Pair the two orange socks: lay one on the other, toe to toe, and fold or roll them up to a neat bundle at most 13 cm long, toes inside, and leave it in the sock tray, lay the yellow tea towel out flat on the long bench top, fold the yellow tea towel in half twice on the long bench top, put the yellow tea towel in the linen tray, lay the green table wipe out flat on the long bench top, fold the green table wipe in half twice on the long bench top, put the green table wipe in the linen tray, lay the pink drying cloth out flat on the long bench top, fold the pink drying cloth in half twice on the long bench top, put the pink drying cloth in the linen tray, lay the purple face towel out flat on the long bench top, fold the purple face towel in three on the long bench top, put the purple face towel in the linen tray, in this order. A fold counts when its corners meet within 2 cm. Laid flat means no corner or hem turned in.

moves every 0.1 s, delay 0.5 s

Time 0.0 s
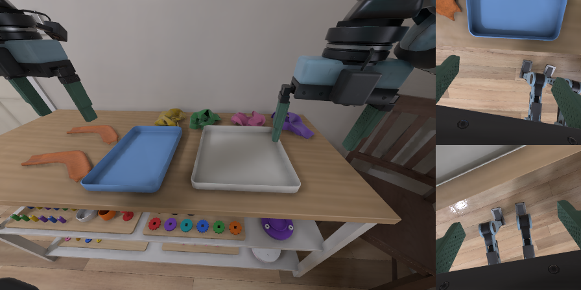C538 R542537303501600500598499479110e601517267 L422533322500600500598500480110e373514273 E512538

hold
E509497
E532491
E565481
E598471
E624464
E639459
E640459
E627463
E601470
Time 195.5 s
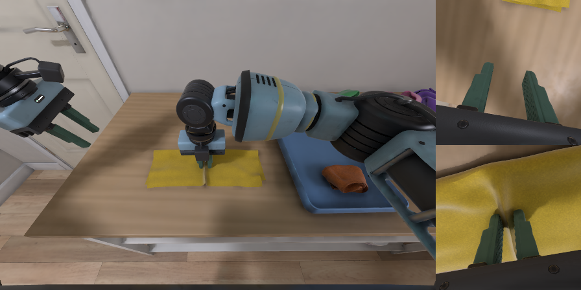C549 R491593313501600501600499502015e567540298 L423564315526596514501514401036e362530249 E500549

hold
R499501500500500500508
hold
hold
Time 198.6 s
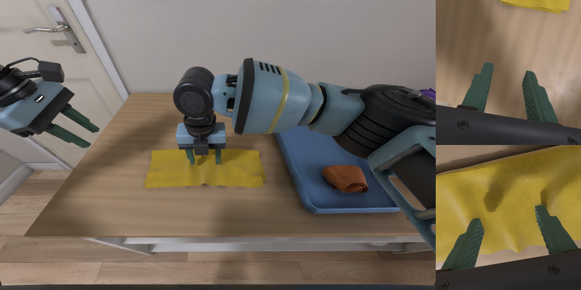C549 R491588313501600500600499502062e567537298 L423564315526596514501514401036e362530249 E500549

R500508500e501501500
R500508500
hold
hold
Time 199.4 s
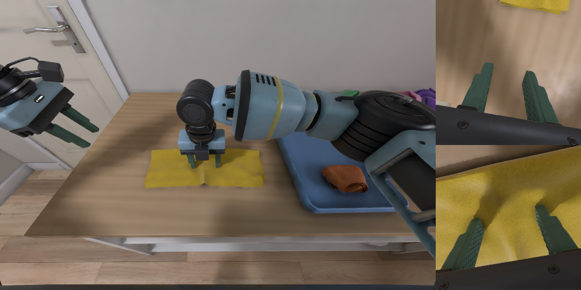C549 R491593313501600500600499502062e567540298 L423564315526596514501514401036e362530249 E500549

hold
R501507500500500500495
hold
hold
R501507500499500499497
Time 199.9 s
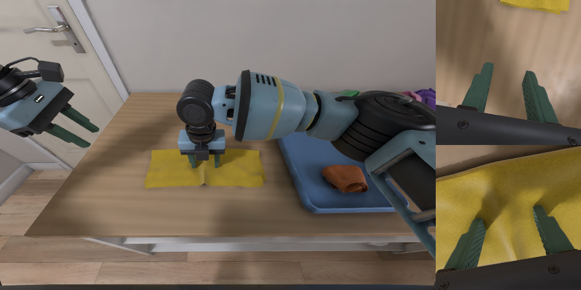C549 R491593313500600501600500502058e567540298 L423564315526596514501514401036e362530249 E500549

R501507500499500499495
hold
R501507499500500500497
hold
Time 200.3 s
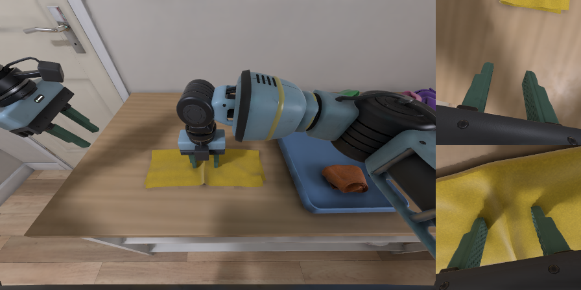C549 R491593313500600501600500502051e567540298 L423564315526596514500514401036e362530249 E500549

R501507500499500500497
hold
R501507500500500499497
hold
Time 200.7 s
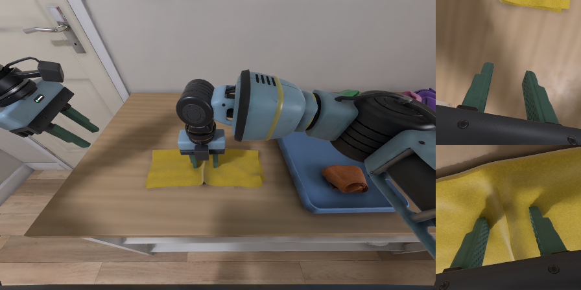C549 R491593313500600501600500502046e567540298 L423564315526596514500514401036e362530249 E500549

R500507500500500500496
hold
hold
hold
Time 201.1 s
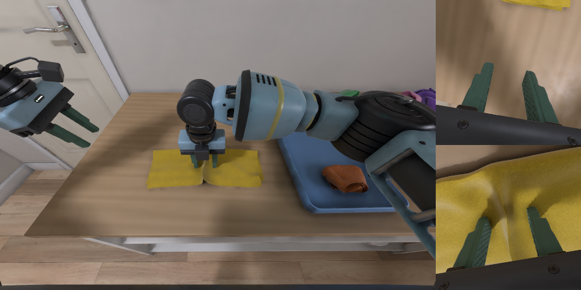C549 R491593313501600501600499502042e567540298 L423564315526596514501514401036e362530249 E500549

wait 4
R501507500499500500506
hold
hold
hold
R501507500500500499508
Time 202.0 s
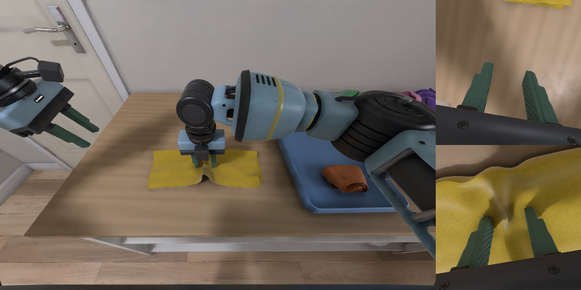C549 R491593313500600501600500502038e567540298 L423564315526596514501514401036e362530249 E500549

hold
hold
hold
R501507500499500500507
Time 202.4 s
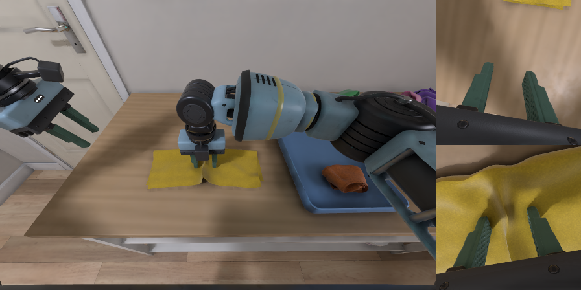C549 R491593313500600500600500502044e567540298 L423564315526596514501514401036e362530249 E500549

hold
hold
hold
R501507500500500500508
hold
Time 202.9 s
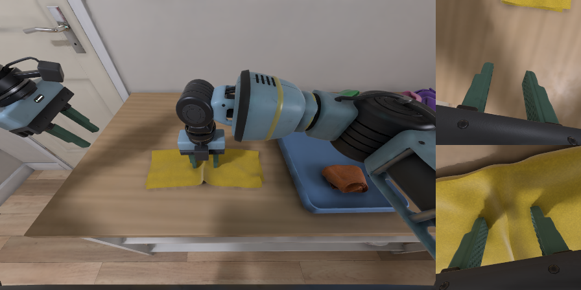C549 R491593313500600500600500502058e567540298 L423564315526596514501514401036e362530249 E500549

hold
hold
hold
hold
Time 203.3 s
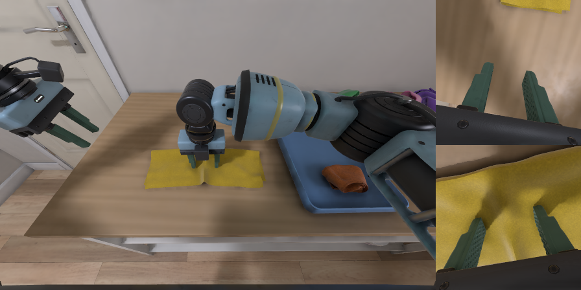C549 R491593313500600501600500502065e567540298 L423564315526596514501514401036e362530249 E500549

R502502500
R502494500
R501485500500497500500
R501479500500493500500 L501500499500500501500
R503480501500488500497 L504501499499500502500
R507485502500484500507 L508503500498500503500
R511490501500482500500 L513505501498500504504e507494512
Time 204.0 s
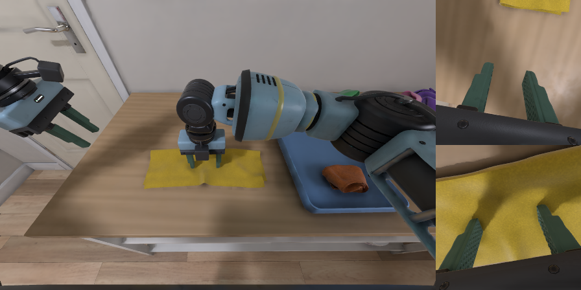C549 R491592313501600500600499502066e567539298 L423564315526596514500514401036e362530249 E500549

R515492501500482500500 L516507501498499504500
R517492502500482500496 L519507501499499503500
R518494502500482499500e515494498 L520508501498500503500
R518495501500481499500 L520508501498500504500
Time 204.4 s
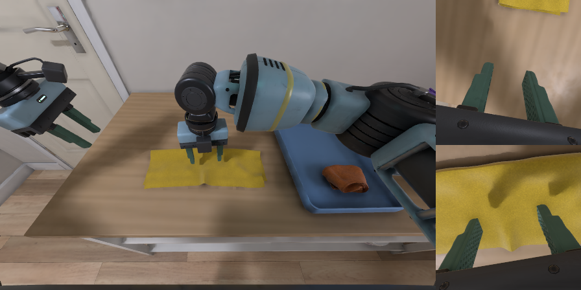C549 R493584313500600501598500519063e569536298 L425564315523597512500513401036e363530251 E500549

R519496502500481500500 L520508502498500504500
R519497502499482500496 L520508502499500503504
R517499502499482500500 L518507502499500503500
R515500501500482500500 L516508501498500503500
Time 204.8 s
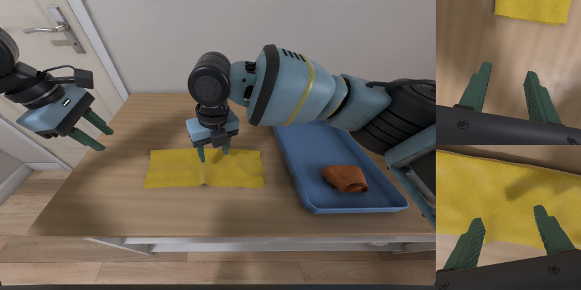C549 R500581314501600501589499545059e575534297 L432567315518598510500510400040e367528258 E500549

R514500501500482500500 L515509500498499503500
R514500502500481500496 L515509500498499503500
R513501501500481500500 L515509501499500503500e512496513
R513502501500482500500 L515509501499500503500
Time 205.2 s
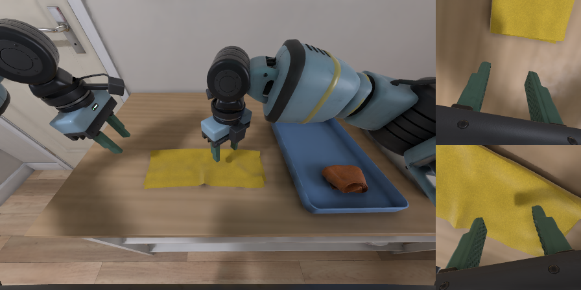C549 R509579315500600500571500571055e582534296 L442571316512599507500507400044e373527266 E500549

R513501501500482499500e511498496 L515508501499500503500
R513502501500482499493 L514509501498500502500
R512503501500482500500 L514509502498500502500
R513504501500482500500 L514510502498500503500
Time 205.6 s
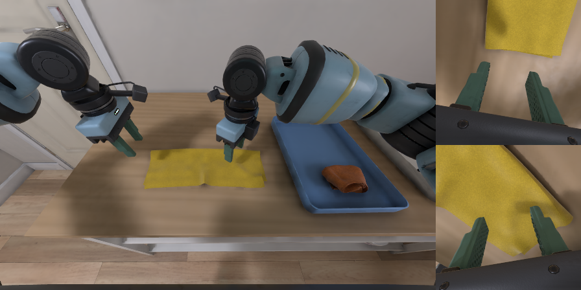C549 R515579315500600501551500586051e588535294 L447575316508600505500505400044e378527272 E500549

R513503502500482500500 L514510502499500503500
R511503501500484500500 L512509501499500502500
R508503500500488500500 L508506500499500502500
R505502499500493500500 L505503500
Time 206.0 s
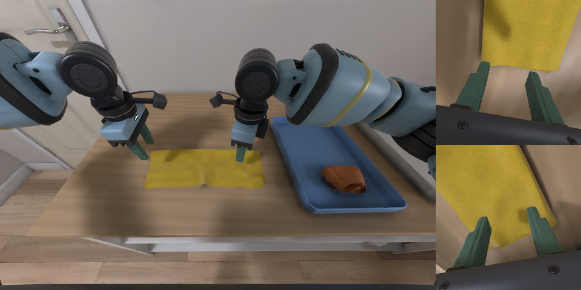C549 R520581316500600501526499597044e592536293 L454579317504600503500503400044e384527278 E500549

hold
R501501500
hold
hold
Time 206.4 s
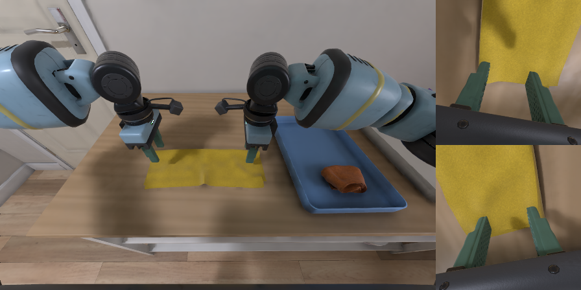C549 R525582316500600501503499600044e596538291 L459583317500600501500501400044e390528282 E500549

R499504499 L500505499
R499510499 L501510498
R499515498 L501515498
R500517497 L501517499
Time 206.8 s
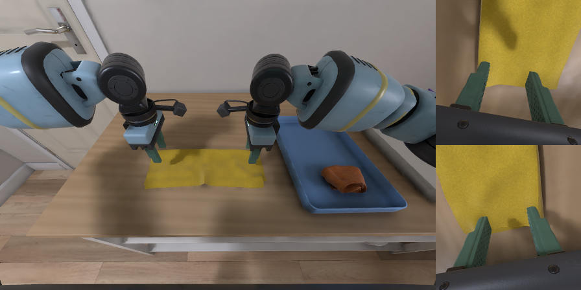C549 R526583316500600501501499600044e597538291 L459583317500600501500501400044e390528282 E500549

R500514497 L501514498
R499510499 L501510498
R499507500e500500501 L501507499
R499506500 L501507500e501501501
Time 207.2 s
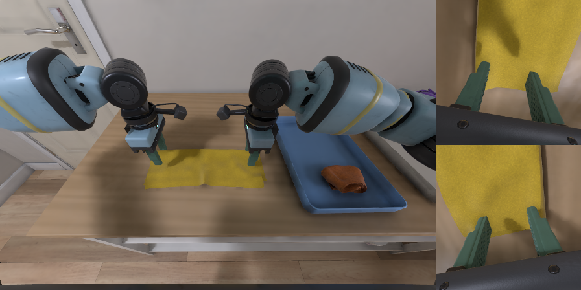C549 R526587316500600501501499600044e597540291 L459587317500600501500501400044e390530283 E500549

R500506501 L500506500
R500505501500500500493 L500505500500500500495
R502504502 L498505501
R504501503500500500492 L498502503500500500492
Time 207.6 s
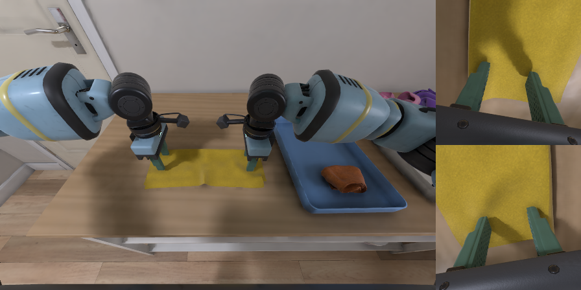C549 R525591315500600501501499600044e597542291 L460591316500600501500501400044e390532283 E500549

R505501504 L497500503
R505501504500500500493 L497500503500500500495
R505501504 L497501504
R505501504 L498501503
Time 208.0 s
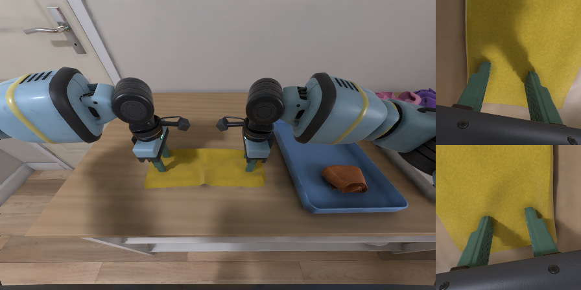C549 R526593316500600501501499600037e597542291 L460594316500600500500500400039e390532283 E500549

hold
R502501502500500500507 L499500501500500500505
R501501502 L499500502
R501501504500500500511 L500500503500500500505
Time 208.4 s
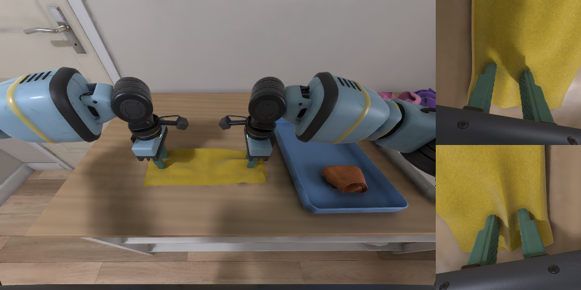C549 R527593317500600501501499600024e599542290 L459594317500600500500500400029e390533283 E500549

R501501505 L500500503
R500500505500500500507 L500501503500500500505
R500500504 L500501503
R500500504
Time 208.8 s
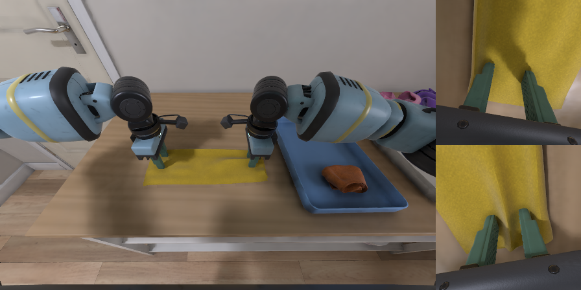C549 R528593318500600501500499600036e599542290 L458594318500600500500500400039e390533283 E500549

L500501502
R500500502 L500501501
hold
hold
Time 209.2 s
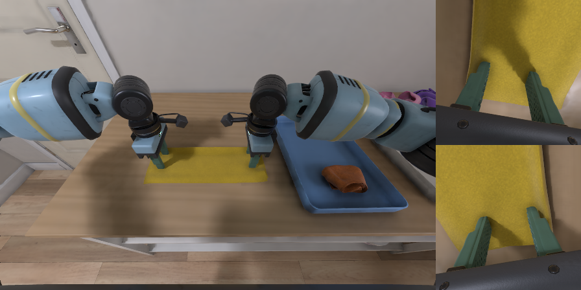C549 R528593320500600500500500600044e599542291 L458594319500600500500500400044e390533283 E500549

hold
R499493500 L500493500
R499485500 L499485500
R500478499 L498477500501500499500
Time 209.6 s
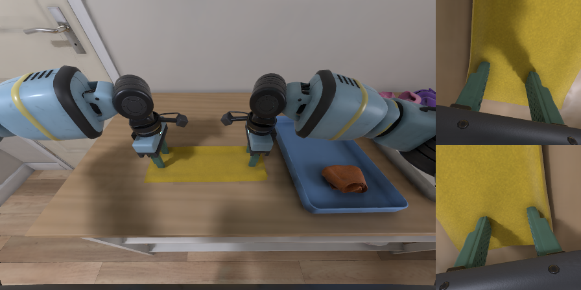C549 R528593320500600500500500600044e598542291 L458594320500600500500500400044e390533283 E500549

R501476498 L497473499503500498500
R501477497 L492473497504500498500e488487489
R501481496 L486475495505500497500
R502485494 L480479494505500497500
R502489492 L477483494505500497500
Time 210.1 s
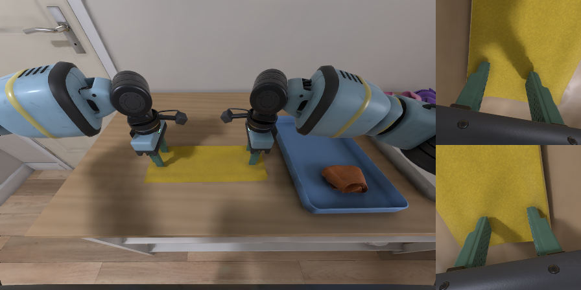C549 R528588320500600501500499600044e598540291 L458589319500600500500500400044e390531282 E500549

R502492492 L475485493504501497500
R502495493 L475488493503501498500
R502497494 L480492494503500498500
R501499496 L486496496
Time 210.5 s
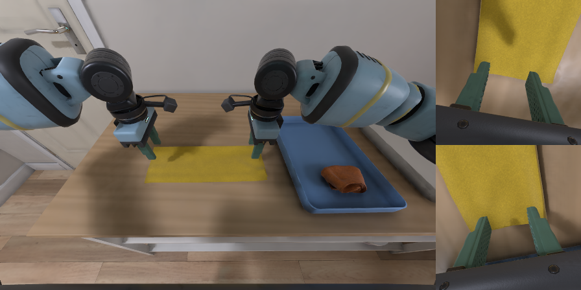C549 R529580319500600501500499600044e599536291 L453579318504600507500507400044e382527276 E500549

L493498498
hold
hold
hold
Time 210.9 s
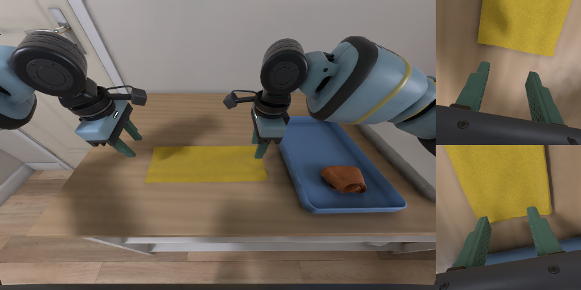C549 R530577316500600501500499600044e600535290 L443573315508599513500513401044e373528266 E500549

R496500500500505500500 L499500500
R492501500500510500500 L497499500500500499500
R488501500500513500500 L495499501
R486500500500516500505 L495499501500500499500
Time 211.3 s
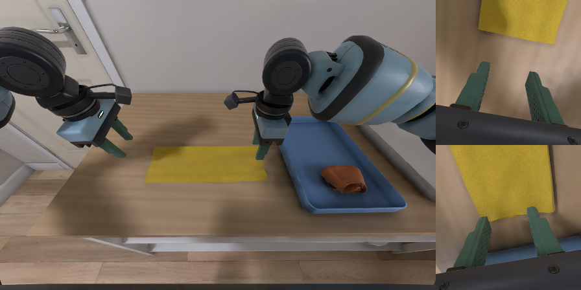C549 R530577315500600501500499600044e600535290 L440572315508599514500514401044e372528265 E500549

R484500501500518500500e486495506 L495498500500500499500
R484501502500518500500 L495498499500500498497e496499493
R485501501500517500500 L494497499500501498507
R485501500500517500504 L494497500
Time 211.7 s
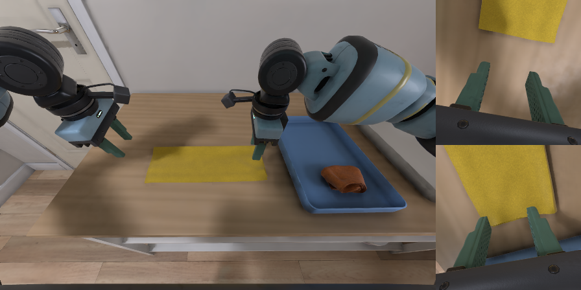C549 R527577315500600500513500599044e598535291 L439572315509599514501514401044e371528264 E500549

R485503500500518500500 L494498500500500499500
R485502500500518500500 L494497500
R486502500500518500500 L494497500500500499500
R485502501500517500504 L494497501500500498500
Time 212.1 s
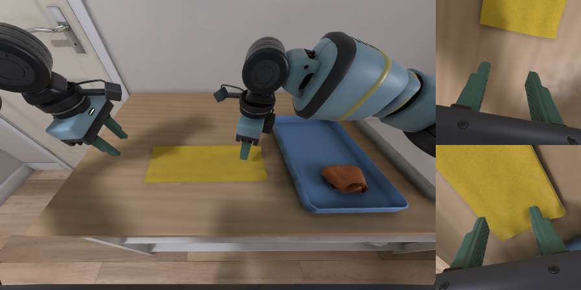C549 R520577315500600501538499592049e592533293 L437570314512598514500514401041e369528261 E500549

R485502501500517500500 L493497501
R485502501500518500500 L493497501500500499495
R486503500501518500500 L493497500500500499500
R485504500501517500503 L493497500500500498500
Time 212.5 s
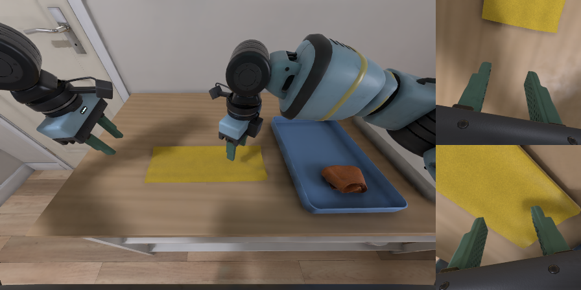C549 R513578315501600500562499579053e586533295 L434569315513598514500514401041e368528259 E500549

R485504500500517500500e487498502 L493497500
R485504500500518500500 L493497500500501499500
R485505501500518500500 L493496500500501498500
R484507501500517501500 L493495500500500497500
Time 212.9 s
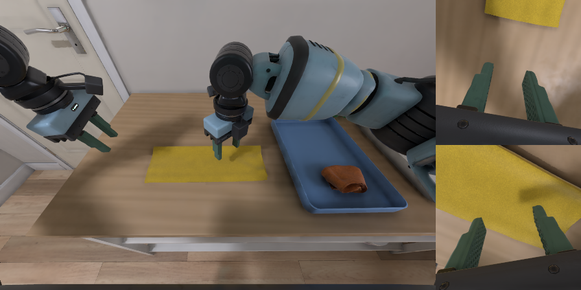C549 R505579316501600501582499557060e580533296 L431568315516598514501514401036e366528257 E500549

R483509500500517501500 L493496501500500497500
R484511500500517500500 L493496501500501497500
R489515501500517500500 L491497500500501497500
R493517500500515500500 L491498499500500497500
